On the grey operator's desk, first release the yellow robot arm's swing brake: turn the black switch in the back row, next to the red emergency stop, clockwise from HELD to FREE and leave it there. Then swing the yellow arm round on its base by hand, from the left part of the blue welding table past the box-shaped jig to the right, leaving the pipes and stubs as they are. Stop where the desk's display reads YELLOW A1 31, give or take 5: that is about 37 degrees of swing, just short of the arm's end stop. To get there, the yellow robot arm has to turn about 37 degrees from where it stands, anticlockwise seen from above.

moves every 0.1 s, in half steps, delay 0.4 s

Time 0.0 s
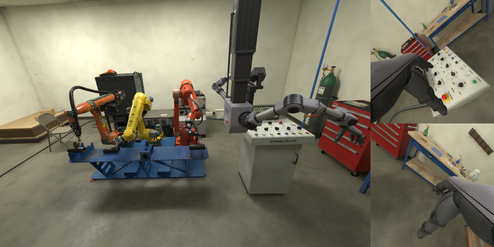C523 R756640471500600500600500496096t515488623i526605624m505606625r484606622l460602603e654570467 L666593660500600500400500504096t515512623i526395624m505394625r484394622l460398603e588585705

hold
R500496500 L500496500
R500488500e500488500 L500488500e500488500
R500478500e500476500 L500478500e502478501
R500468500e500466500 L500468500e502468504
R500458500e500460500 L500458500e498458499
R500446500e499454502 L500448500e494448491
R500448500e499454502 L500448500e495448492
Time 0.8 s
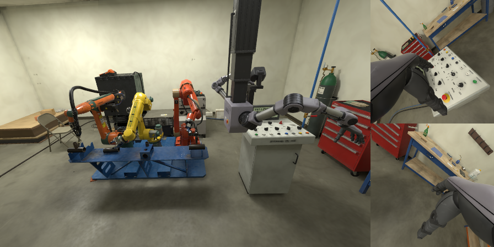C523 R756637471500600500600500496096t515488623i526605624m505606625r484606622l460602603e654568468 L666591660500600500400500503096t515512623i526395624m505394625r484394622l460398603e587582705

R500454500e500456500 L500454500e498454496
R500458500e500458500 L500456500e498456499
R500460500e500458500 L500460500e502458501
R500458500e500458500 L500458500e502458501
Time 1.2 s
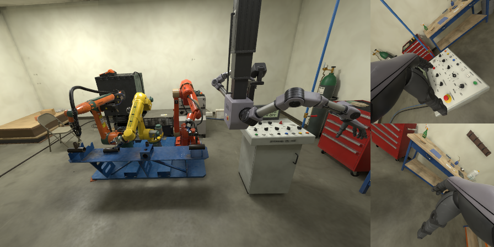C523 R756627471500600500600500496096t515488623i526605624m505606625r484606622l460602603e654559468 L666581660500600500400500504096t515512623i526395624m505394625r484394622l460398603e587572704

R500458500e500458500 L500458500e500458500
R500458500e500458500 L500458500e500458500
R500458500e500458500 L500458500e500458500
R500460500e500460500 L500460500e502460501
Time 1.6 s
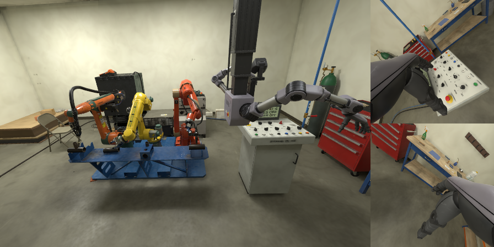C523 R756618471500600500600500497096t515488623i526605624m505606625r484606622l460602603e654550468 L666572660500600500400500504096t515512623i526395624m505394625r484394622l460398603e587563704

R500460500e500458500 L500460500e502460501
R500460500e500458500 L500460500e502460501
R500458500e500458500 L500456500e500456500
R500456500e500456500 L500456500e500456500
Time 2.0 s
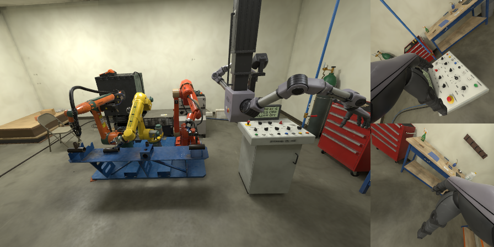C523 R756609471500600500600500497096t515488623i526605624m505606625r484606622l460602603e654541468 L666563660500600500400500504096t515512623i526395624m505394625r484394622l460398603e586554704

R500456500e500456500 L500456500e502456501
R500458500e500456500 L500458500e502458501
R500458500e500458500 L500458500e502458501
R500464500e501460498 L500464500e504464505
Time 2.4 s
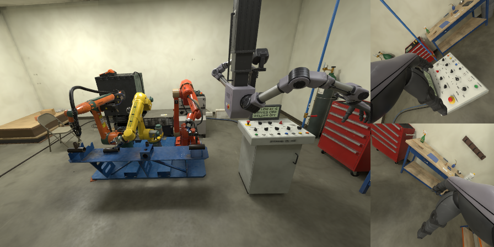C523 R756600471500600500600500496096t515488623i526605624m505606625r484606622l460602603e654532468 L666554660500600500400500504096t515512623i526395624m505394625r484394622l460398603e586545704

R500474500e504466498 L500474500e508472510
R500486500e501480498 L500486500e505484508
hold
L500498500
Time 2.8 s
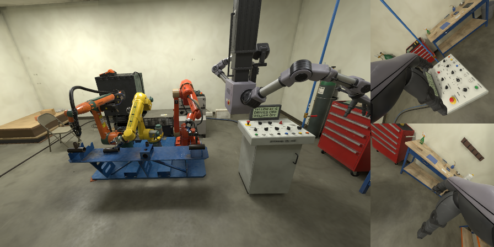C523 R756592471500600500600500497096t515488623i526605624m505606625r484606622l460602603e654523468 L666545660500600500400500503096t515512623i526395624m505394625r484394622l460398603e587537705

hold
hold
hold
hold
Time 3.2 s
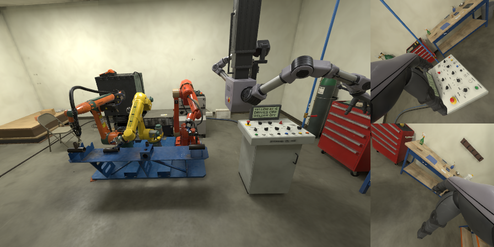C523 R756590471500600500600500496096t515488623i526605624m505606625r484606622l460602603e654520467 L666543660500600500400500504096t515512623i526395624m505394625r484394622l460398603e588535706

L504500500
L512502500498498499500
L521504501494494499500
L528506501492492498500
L538508500490490496500
L545510499489488495500
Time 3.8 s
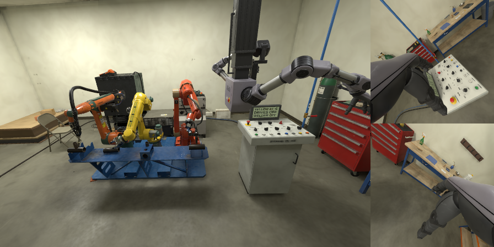C523 R756590471500600500600500496096t515488623i526605624m505606625r484606622l460602603e654520468 L667543660500600500400500503096t515512623i526395624m505394625r484394622l460398603e588534706

L554514500486486496500
L561518500484486495500
L569522498482484496500
L575526496480480495500
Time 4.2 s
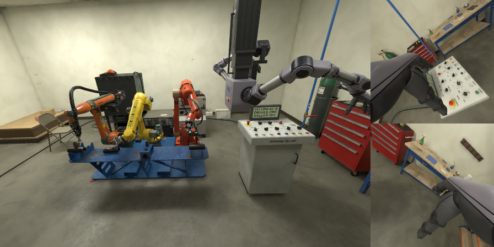C523 R756590471500600500600500497096t515488623i526605624m505606625r484606622l460602603e654520468 L674545659502600494400502497096t515512623i526395624m505394625r484394622l460398603e593534707

L582532496475478494500
L585540496472478492500
L586546497469478493500
L589554496466476494500
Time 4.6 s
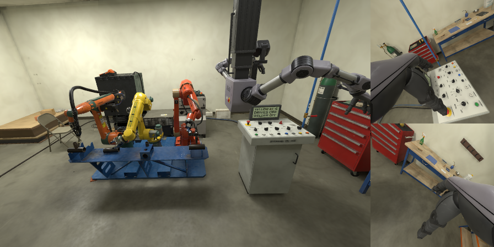C523 R756590471500600500600500496096t515488623i526605624m505606625r484606622l460602603e654520468 L687549659506598482401503486096t515512623i526395624m505394625r484394622l460398603e601532710

L591560492464474494500
L588568490461474495500
L585578491458474496500
L580586492454472498500
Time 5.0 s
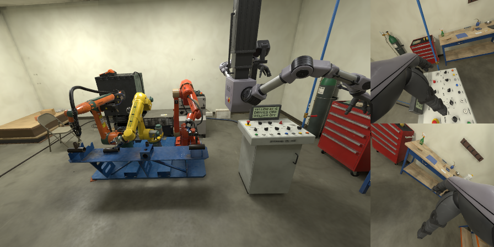C523 R756590471500600500600500496096t515488623i526605624m505606625r484606622l460602603e654520468 L705557657513592464405502469096t515512623i526395624m505394625r484394622l460398603e613536714

L571590492452472499500
L563598489449474499500
L553602486448478497500
L539598482450486490500
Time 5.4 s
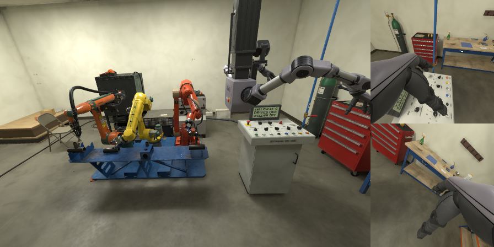C523 R756590471500600500600500496096t515488623i526605624m505606625r484606622l460602603e654520468 L724572655524578442412493454096t515512623i526395624m505394625r484394622l460398603e625543718

L525580475458500481500
L509546470474514465500e511558509
L496516465491526450500
L483488459504534437500
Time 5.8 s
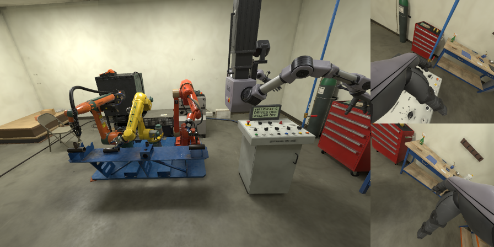C523 R756590471500600500600500496096t515488623i526605624m505606625r484606622l460602603e654520468 L737591652536552423420475446096t515512623i526395624m505394625r484394622l460398603e634556721

L471468459513534426500e498534503
L460452459516532416500e495534504
L447442463512528411500e493534503
L438428471500522411500
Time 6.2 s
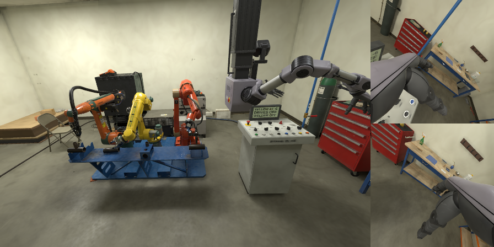C523 R756590471500600500600500497096t515488623i526605624m505606625r484606622l460602603e654520467 L738599644536528411408491461096t515512623i526395624m505394625r484394622l460398603e636565722

L428412487477518418500
L420388512440518437500
L418368553399528462500
L426366595371546485500
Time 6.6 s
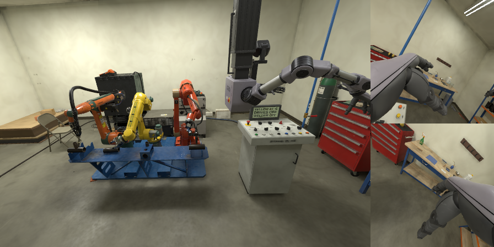C523 R756590471500600500600500496096t515488623i526605624m505606625r484606622l460602603e654520467 L730590637530520407412543481096t515512623i526395624m505394625r484394622l460398603e635570723

L440390625365562495500
L453426638375570494500
L459460644379574487500
L465490642385576477500
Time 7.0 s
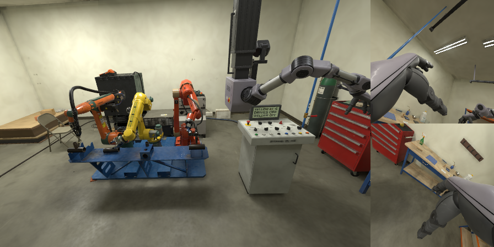C523 R756590471500600500600500497096t515488623i526605624m505606625r484606622l460602603e654520467 L712561642513460409435566461096t515512623i526395624m505394625r484394622l460398603e631591722

L470520637388574464500
L477546629393572453500
L485570613400566446500
L494588595404560439500
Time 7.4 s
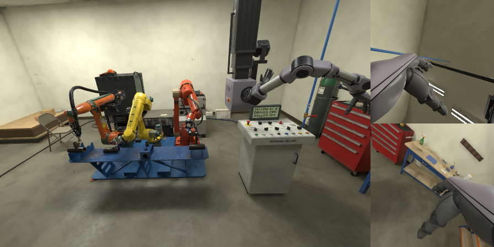C523 R756590471500600500600500496096t515488623i526605624m505606625r484606622l460602603e654520467 L700546672477406476416532456096t515512623i526395624m505394625r484394622l460398603e630614714

L502602574407554434500
L511608551413546431500
L520614533416538427500
L528616512417530428500
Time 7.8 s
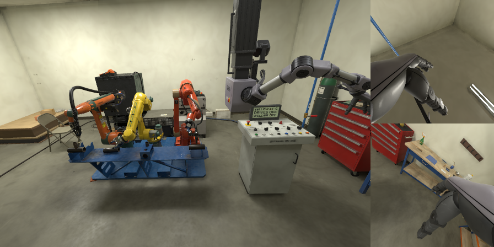C523 R756590471500600500600500496096t515488623i526605624m505606625r484606622l460602603e654520468 L695558701455432558411538476096t515512623i526395624m505394625r484394622l460398603e634634698

L536620494418524431500
L545624476416520437500
L557632457414516450500
L560634443417516468500
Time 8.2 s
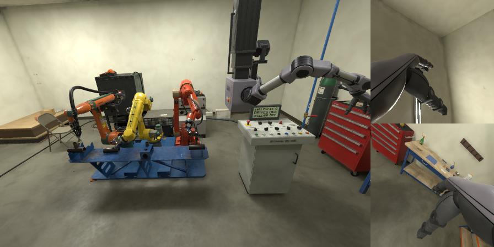C523 R756590471500600500600500496096t515488623i526605624m505606625r484606622l460602603e654520468 L697583712462503593429563469096t515512623i526395624m505394625r484394622l460398603e641646681

L556624438430518488500
L547610442444522503500
L542600443452526513500
L532588447461528518500
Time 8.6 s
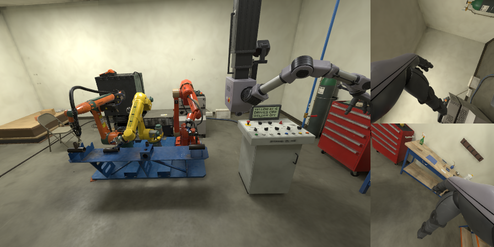C523 R756590471500600500600500496096t515488623i526605624m505606625r484606622l460602603e654520468 L708613705488567573450560437096t515512623i526395624m505394625r484394622l460398603e647653662

L525578452470528519500
L518572455474528519500
L513564459478526517500
L507556465482524515500
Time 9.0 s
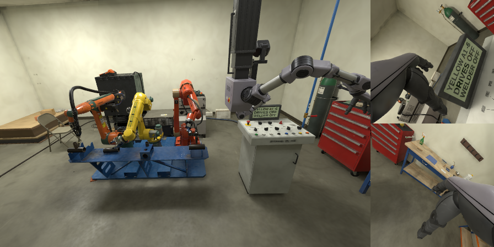C523 R756590471500600500600500496096t515488623i526605624m505606625r484606622l460602603e654520468 L718637692494590542438530428096t515512623i526395624m505394625r484394622l460398603e647655653

L505548468484522514500
L503540472485518512500
L503532476488514509500
L502526482491512506500
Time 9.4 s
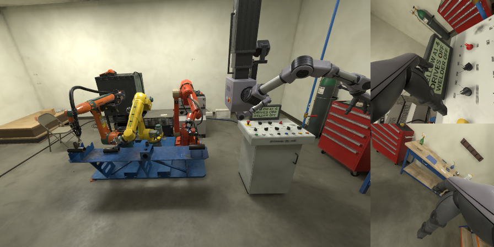C523 R756590471500600500600500497096t515488623i526605624m505606625r484606622l460602603e654520468 L722652682488595527422508438096t515512623i526395624m505394625r484394622l460398603e644657649

L501518487492510505500
L501510491
L499504497
hold
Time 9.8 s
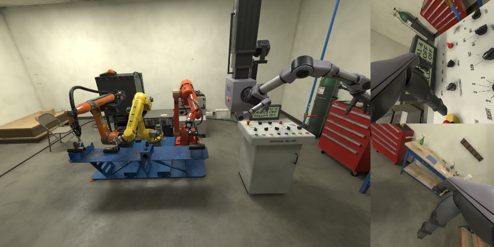C523 R756590471500600500600500497096t515488623i526605624m505606625r484606622l460602603e654520468 L722660676483597520414496448096t515512623i526395624m505394625r484394622l460398603e643657648

hold
hold
hold
Lr501513501l501503502
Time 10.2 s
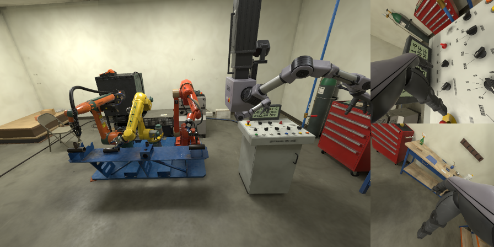C523 R756590471500600500600500497096t515488623i526605624m505606625r484606622l460602603e654520467 L722662674482597518413493451096t515512623i526395624m505394625r484394622l460398603e642657648

Lr503539494l505524506
Lr505560468l511555493
Lr504550451l512560464
Lr501524453l507536452
hold
Lr500500491l500500489
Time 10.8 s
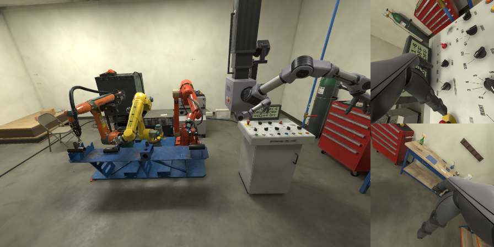C523 R756590471500600500600500496096t515488623i526605624m505606625r484606622l460602603e654520467 L722662674483597518413493451096t515512623i526395624m505394625r486422620l464414609e642657648

Lt500499500i500501500m500501500r500500498l500499496
L501502503t500496501i500504501m500504500
L500504507t500493501i499507501m500508500
L499506513500498500500t500491501i499509501m500510500
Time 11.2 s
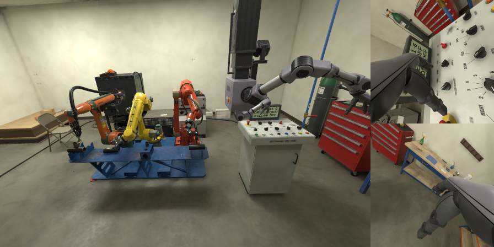C523 R756590471500600500600500497096t515488623i526605624m505606625r484606622l460602603e654520467 L722662674483597518413493451096t515512623i526395624m505394625r489460567l473463562e642657648

L500510519t500490500i499510500m500511500
L503516523500496500500t500489500i499510500m500510500
L503522525500494500500t500489500i499510500m500511500
L502528527500492500500t500489500i499510500m500511500
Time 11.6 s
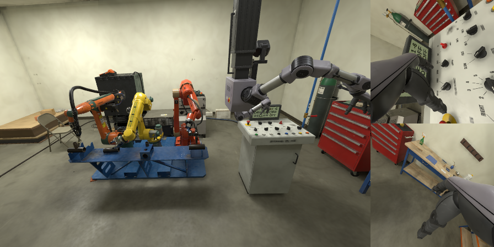C523 R756590471500600500600500497096t515488623i526605624m505606625r484606622l460602603e654520467 L722663675482597518413493451092t515507624i525401626m505400625r489460567l473462560e642657650

L502534527500494500500t500489500i499510500m500511500
L502538524500494500500t500489500i499510500m500511500
L503540523500492500500t500493500i500503500m500503500r500500499
L502544520500492500500t500502500i500501500m500501500
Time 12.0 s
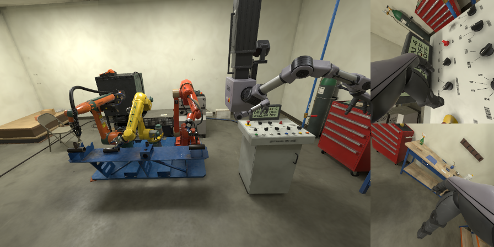C523 R756590471500600500600500497096t515488623i526605624m505606625r484606622l460602603e654520467 L723666680482597517415493448065t515493624i524414626m505413625r489460567l473462560e640656656

L500544519501494498500t500501500i500502500m500502500
L502546515501494498500i500502500m500501500
L503544511500494500500t501482497i499509498m500508498r500500499l500500499
L503540507500494500500t500498500i500501500m500501500r500500501l500501500
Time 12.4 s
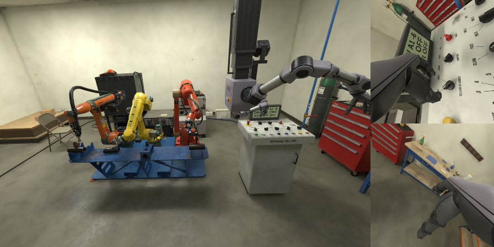C523 R756590471500600500600500497096t515488623i526605624m505606625r484606622l460602603e654520467 L723674685480597516418493444044t515482624i523423626m505423625r489460566l473462560e637656660

L500536504500494500500t499501500i500499500r500500501
L499528502t499506501i500497501l500500501
L501520503
L502510501
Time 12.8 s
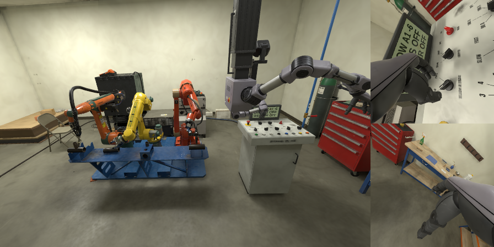C523 R756590471500600500600500496096t515488623i526605624m505606625r484606622l460602603e654520467 L724683688480597515420493440039t516480624i523426625m505426625r489460565l473462559e635656660

L500504500
hold
hold
L500504500t500499500i500502500m500501500
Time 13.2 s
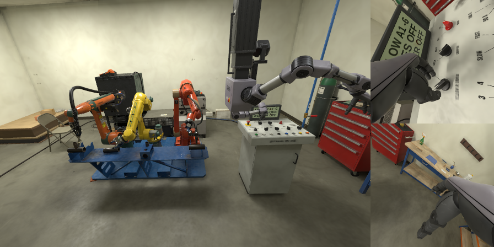C523 R756590471500600500600500497096t515488623i526605624m505606625r484606622l460602603e654520467 L724689689479597515422493438040t515481624i523426626m505426625r489460566l473463560e635656659

L502512501t500496500i500504500m500504500
L502520501t501491499i500505499m500504499r500500499l500500499
L502522501t500499500i500502500m500501500r500501500
L500526500t500499500i500502500m500501500
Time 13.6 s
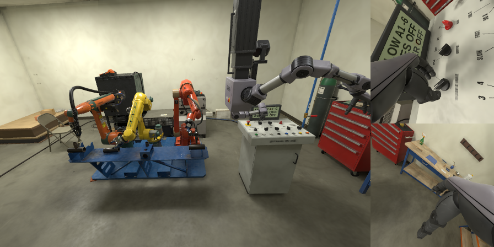C523 R756590471500600500600500497096t515488623i526605624m505606625r484606622l460602603e654520468 L724690689479597515422493438040t515480624i523426626m505426625r489460566l473462560e635656659

L500528500t500491498i500506499m500505499r500500498l500500499
L500524500t500501500i500500499m500501500r500499500l500500501
L499516502t500502501i500498500l500500501
Lr500500501
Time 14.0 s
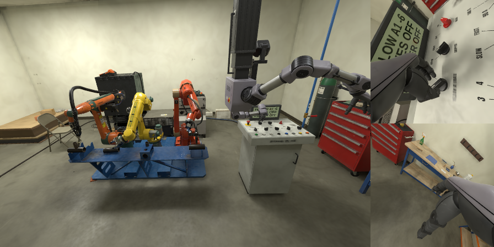C523 R756590471500600500600500496096t515488623i526605624m505606625r484606622l460602603e654520467 L724694689479597515422493438032t515476624i523430626m505429625r489460566l473462559e634657658

hold
hold
hold
L500500500t500496500i500501500m500501500
